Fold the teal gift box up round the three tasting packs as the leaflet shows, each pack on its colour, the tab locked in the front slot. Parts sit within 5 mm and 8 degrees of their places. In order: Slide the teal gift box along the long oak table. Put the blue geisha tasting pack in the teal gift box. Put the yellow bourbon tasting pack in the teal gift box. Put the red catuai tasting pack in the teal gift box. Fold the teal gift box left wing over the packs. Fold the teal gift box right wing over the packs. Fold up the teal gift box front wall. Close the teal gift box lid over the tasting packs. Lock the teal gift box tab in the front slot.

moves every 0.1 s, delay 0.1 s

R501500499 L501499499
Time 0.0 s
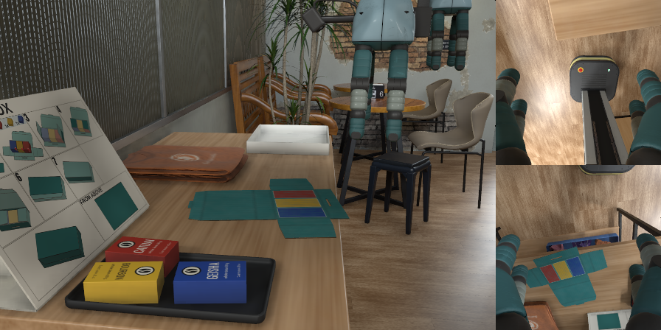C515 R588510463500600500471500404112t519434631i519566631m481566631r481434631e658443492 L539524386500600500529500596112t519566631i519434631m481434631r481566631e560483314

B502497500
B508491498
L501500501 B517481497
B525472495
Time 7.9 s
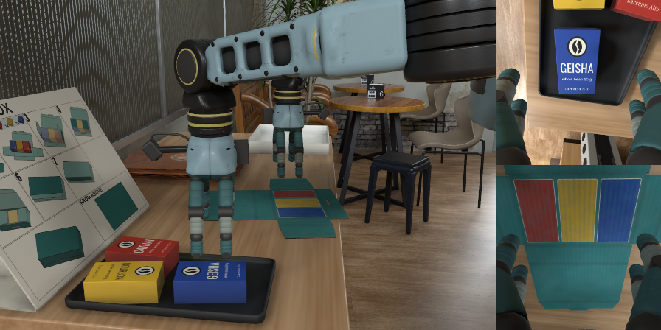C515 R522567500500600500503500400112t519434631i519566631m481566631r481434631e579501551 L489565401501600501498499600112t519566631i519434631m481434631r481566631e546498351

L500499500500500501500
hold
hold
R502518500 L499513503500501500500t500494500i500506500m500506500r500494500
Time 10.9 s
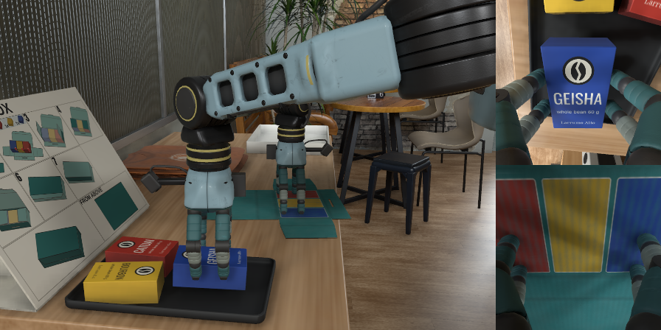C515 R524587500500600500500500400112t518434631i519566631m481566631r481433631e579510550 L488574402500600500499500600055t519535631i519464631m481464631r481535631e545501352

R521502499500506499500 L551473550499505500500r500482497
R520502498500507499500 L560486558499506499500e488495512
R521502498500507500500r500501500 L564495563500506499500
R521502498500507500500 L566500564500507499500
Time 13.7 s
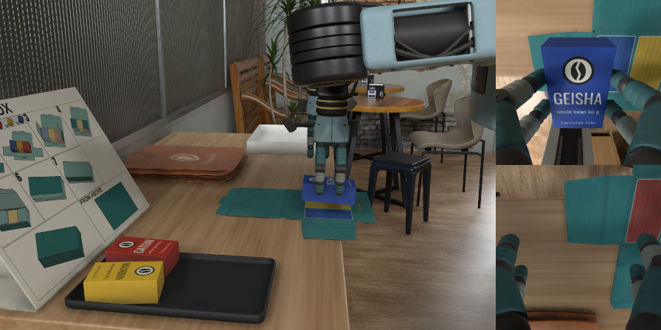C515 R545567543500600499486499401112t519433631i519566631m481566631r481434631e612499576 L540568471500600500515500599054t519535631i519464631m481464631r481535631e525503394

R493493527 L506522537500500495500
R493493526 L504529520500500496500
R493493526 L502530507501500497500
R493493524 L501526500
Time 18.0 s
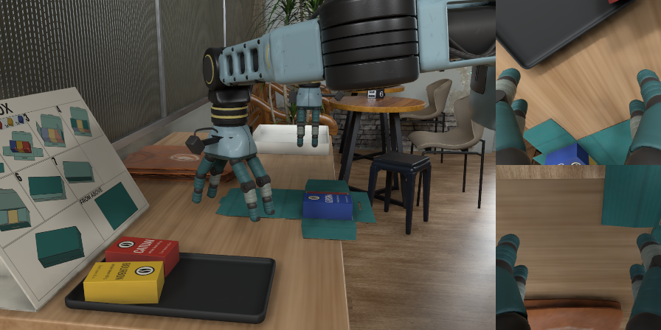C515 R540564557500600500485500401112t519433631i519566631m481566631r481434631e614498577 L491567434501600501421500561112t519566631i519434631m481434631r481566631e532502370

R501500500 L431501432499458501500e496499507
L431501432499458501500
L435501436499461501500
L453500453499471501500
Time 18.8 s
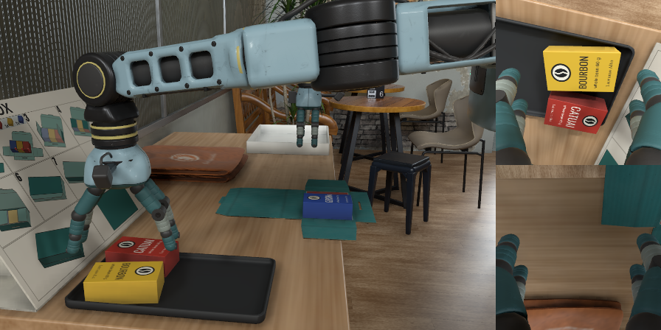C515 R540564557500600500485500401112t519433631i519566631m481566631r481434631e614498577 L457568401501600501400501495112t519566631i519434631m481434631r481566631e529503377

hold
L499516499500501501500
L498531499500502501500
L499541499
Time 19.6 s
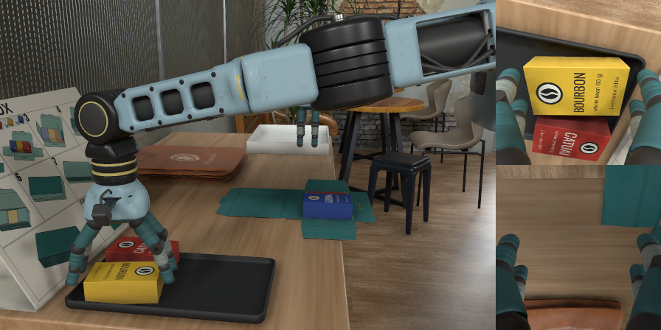C515 R540564558500600500485500401112t519433631i519566631m481566631r481434631e614498577 L456581401500600500400500496112t519566631i519434631m481434631r481566631e529508381

hold
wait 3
L502499500
L503499501
hold
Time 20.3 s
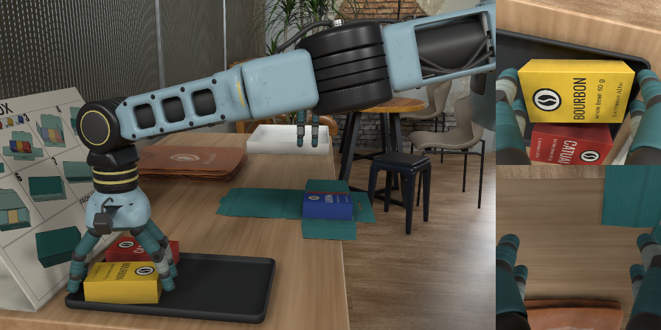C515 R540564558500600500485500401112t519433631i519566631m481566631r481434631e614498577 L456582401500600500400500496112t519566631i519434631m481434631r481566631e529509381

hold
hold
hold
L501498500t500488500i500512500m500512500r500488500
L501497500
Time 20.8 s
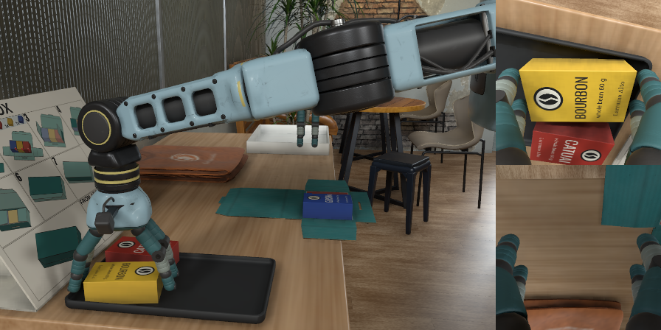C515 R540564558500600500485500401112t519433631i519566631m481566631r481434631e614498577 L457582401500600500400500496112t519566631i519434631m481434631r481566631e529509381

Lt500490499i500510499r500490499
L502494500t500501501i500501501m500501501r500501501
L502482500t500496502i500509503m500509503r500493503
L503468501500501500500t500489503i500518504m500518504r500483504
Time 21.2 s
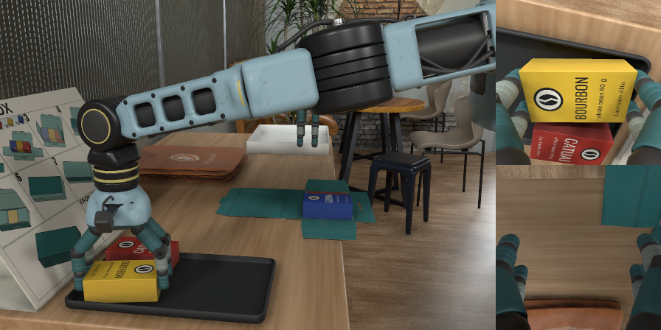C515 R540564558500600500485500401112t519433631i519566631m481566631r481434631e614498577 L456582401500600500400500496099t519557631i519442631m481442631r481558631e529509381

L511461510t500488502i500519503m500519503r500481503
L523461522t500488502i500517503
L537466537500502500500r500482503
L548471549500503499500
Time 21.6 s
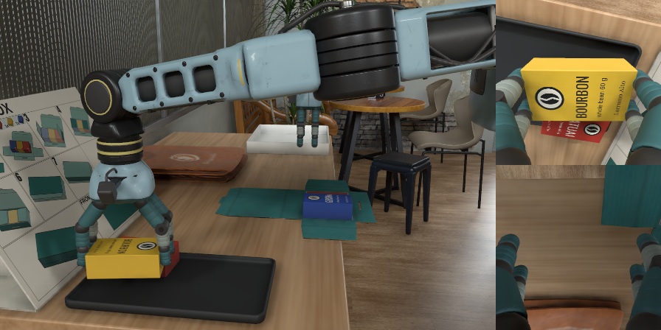C515 R540564557500600500485500401112t519433631i519566631m481566631r481434631e614498577 L459572404499600500400499497096t519557632i519444632m481444632r481557633e530504376

L556479557500504499500
L560487562500504499500
L562494563e498496504
L562498564501503499500e495497511
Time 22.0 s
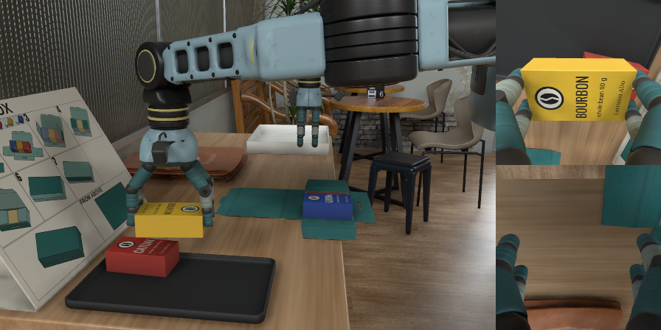C515 R540564557500600500485500401112t519433631i519566631m481566631r481434631e614498577 L474564420499600499400499500096t519556632i519444633m481444632r481557633e532501370

L563500564501504499500
L563501564501504498500
L563501564501504498500
L563501564500504498500
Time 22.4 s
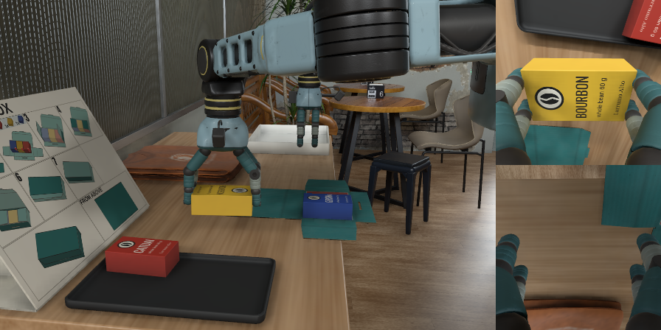C515 R540564558500600500485500401112t519433631i519566631m481566631r481434631e614498577 L492564441499600500400499504096t519556632i519444633m481444632r481557633e530500374

L562501565500503499500
L562501564500503499500
L562501564501503500500e492502556
Re498498500 L562502564501504499500
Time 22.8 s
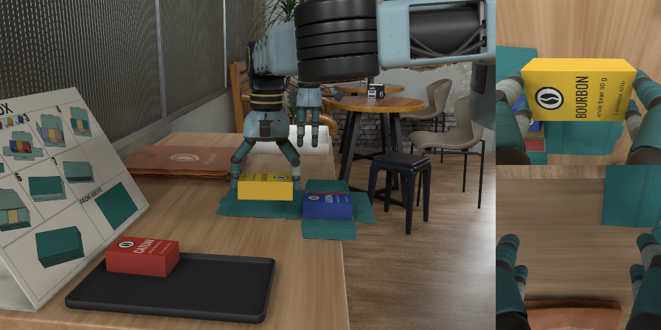C515 R540564558500600500485500401112t519433631i519566631m481566631r481434631e614498577 L511564461499600499400500507096t519556632i519444633m481444632r481557633e526502387

L562505563501504500500
L562508563501504499500
L562511562501504500500
L558512559
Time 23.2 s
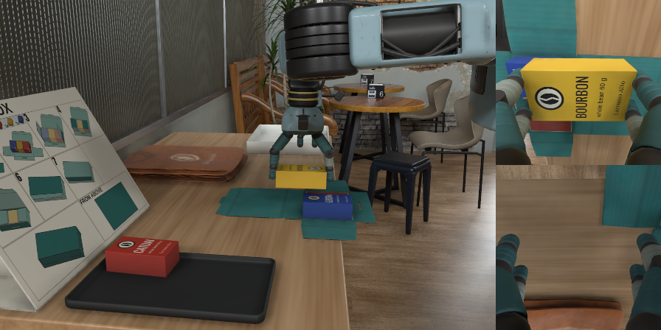C515 R540564558500600500485500401112t519433631i519566631m481566631r481434631e614498577 L530566482499600499401500512096t519556632i519444633m481444632r481557633e525503406

L543509543501502500500
L525506524
hold
hold
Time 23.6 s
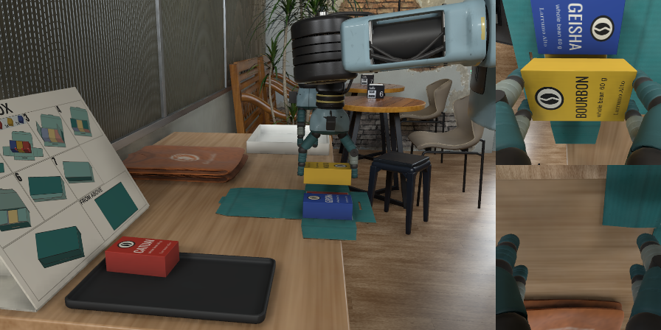C515 R540564558500600500485500401112t519433631i519566631m481566631r481434631e614497577 L544569498499600499401500514096t519556632i519444633m481444632r481557633e529505423

hold
L501499499
L501501500
L501512500
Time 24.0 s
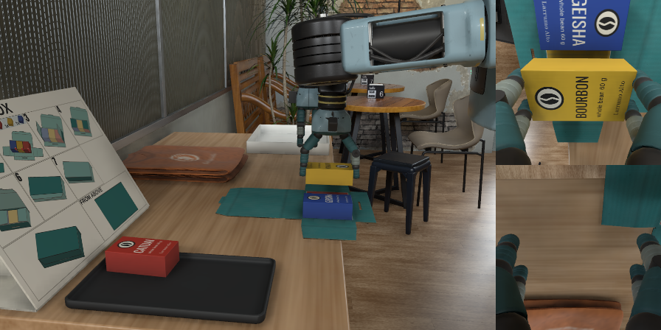C515 R540564558500600500485500401112t519433631i519566631m481566631r481434631e614497577 L545570498500600500401500514096t519556632i519444633m481444632r481557633e529505424

L500524500
L500530499
L500530499
L501524498
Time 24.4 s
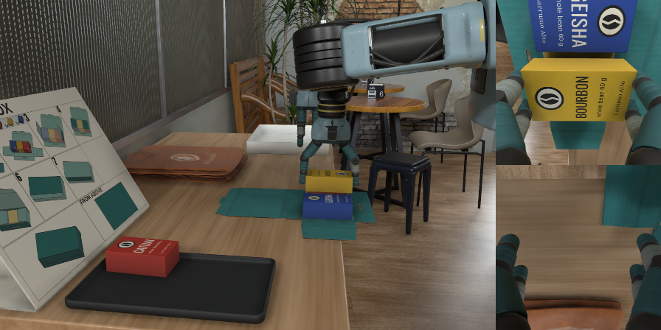C515 R540564558500600500485500401112t519433631i519566631m481566631r481434631e614498577 L545575499500600500401500514096t519556632i519444633m481444632r481557633e530508425

L501518497
L501511497
hold
hold
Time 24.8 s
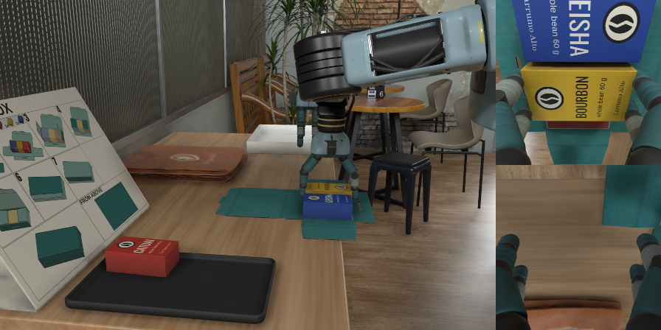C515 R540564558500600500485500401112t519433631i519566631m481566631r481434631e614497577 L545582498500600500401500514096t519556632i519444633m481444632r481557633e531511425

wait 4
L500499498
hold
hold
L500499498
hold
hold
Lt500494502i500509502m500509502r500491502
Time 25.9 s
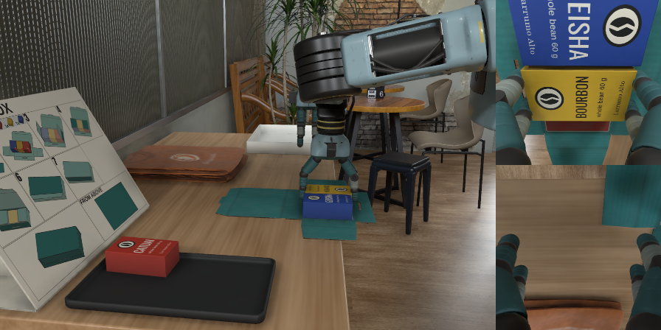C515 R540564558500600500485500401112t519433631i519566631m481566631r481434631e614497577 L545583498500600500401500514097t519556632i519444633m481444632r481557633e531512424

Lt500499500i500499500m500499500r500499500
Lt500502500i500498500m500498500r500502500
Lt500504500i500496500m500496500r500504500
Lt500507500i500495500m500495500r500505500
Lt500507499i500495499m500494499r500505499
Lt500504499i500496499r500504499
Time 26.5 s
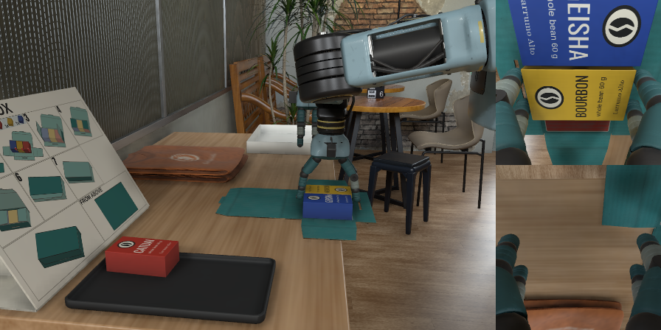C515 R540564558500600500485500401112t519433631i519566631m481566631r481434631e614497577 L545583498500600500401500514109t519563632i519438632m481438632r481562633e531512424

Lr500503499
L500490499i500498499
L500471499m500499500
L491459491
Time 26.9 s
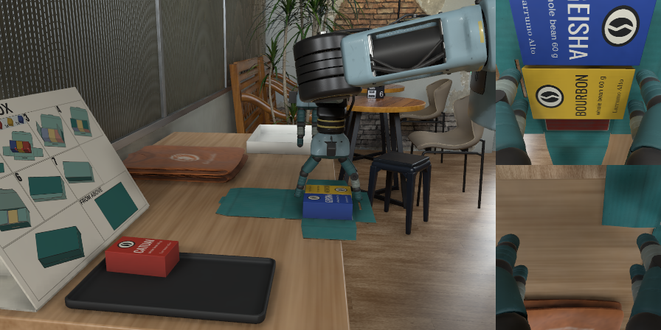C515 R540564558500600500485500401112t519433631i519566631m481566631r481434631e614498577 L545581498500600500401500514112t519565631i519435631m481435631r481565632e531511424

L474457475500501500500m500499500
L455465460
L441475448500502499500
L434486442500502499500
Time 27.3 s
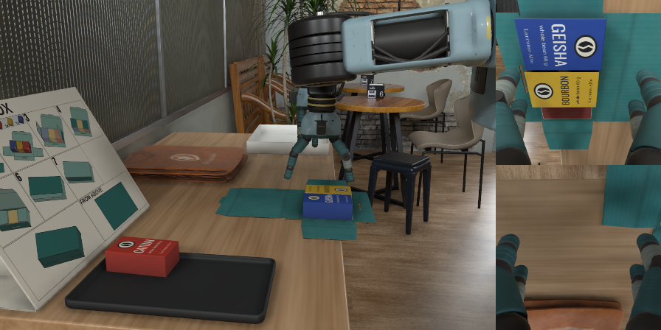C515 R540564558500600500485500401112t519433631i519566631m481566631r481434631e614498577 L536569491499600500401499515112t519565631i519434631m481434631r481565632e527505417

L431493439
L431498438499502500500
L430500438
L430501437499502501500
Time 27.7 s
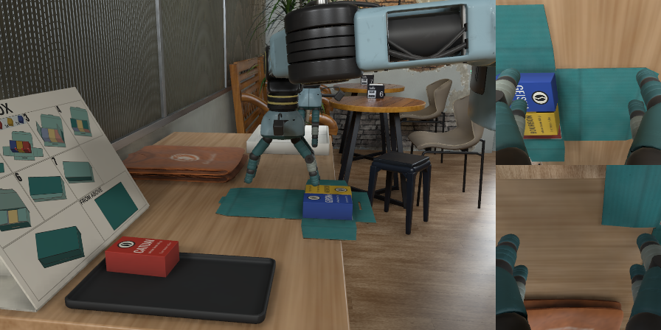C515 R540564558500600500485500401112t519433631i519566631m481566631r481434631e614498577 L515567472501600501402500517112t519565631i519434631m481434631r481565632e525503398

L429502437
L429502437500502501500
L430502437
L430502438500502501500
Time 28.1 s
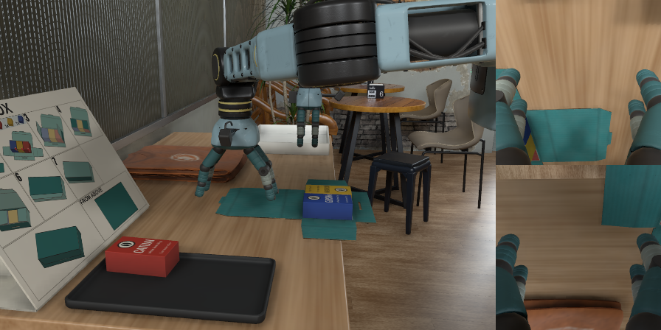C515 R540564558500600500485500401112t519433631i519566631m481566631r481434631e614498577 L492567453501600501402500519112t519565631i519434631m481434631r481565632e527503385

L430502438499502501500
L430502438
L430501438499502501500
L442501448
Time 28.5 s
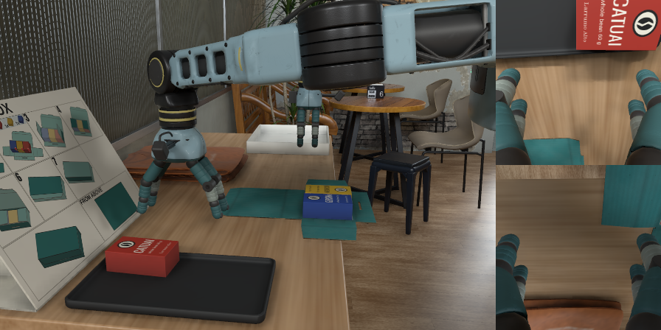C515 R540564558500600500485500401112t519433631i519566631m481566631r481434631e614497577 L470568433501600501402501521112t519565631i519434631m481434631r481565632e528503382

L463500465
hold
hold
hold
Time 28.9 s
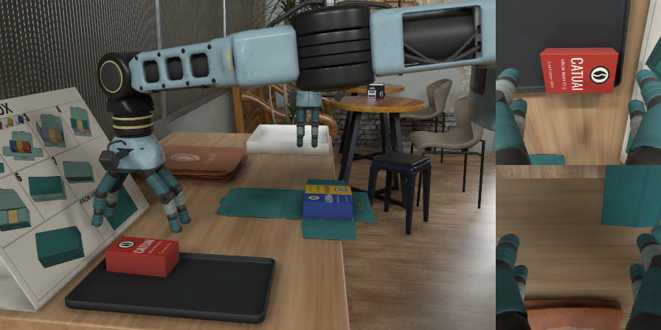C515 R540564558500600500485500401112t519433631i519566631m481566631r481434631e614497577 L458568422501600500403501523112t519566631i519434631m481434631r481565632e526504388

hold
hold
L501515501500499500500
L501530502
